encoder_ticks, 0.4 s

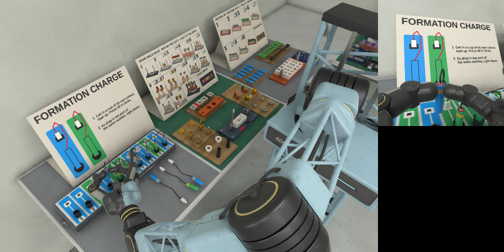R joints -18 77 -39 104 113 -55 74, 590 -421 137, -17 -99 0, -99 17 0, 6, tips 0 -17 158, 30 101 174, 0 13 160, -30 100 173. Torso joints 579. Base. Camera 779 184 915, -48 -52 -70, -74 67 1
1846,2926,1601,3232,3337,1425,2890,6,0,-17,158,30,101,174,0,13,160,-30,100,173,579,0,0,2048

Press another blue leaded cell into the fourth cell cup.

1838,2951,1602,3230,3316,1439,2924,0,0,-13,156,30,101,174,0,9,158,-30,100,173,579,0,0,2048
